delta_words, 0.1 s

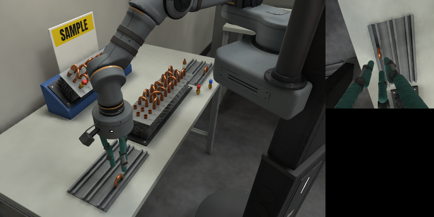R -127 587 523, 1 100 1, -100 1 -5, 31. Base. Camera 678, 0 60 80, 100 0 0

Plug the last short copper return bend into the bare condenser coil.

R left 1 down 12 tipaway 0 B500500500
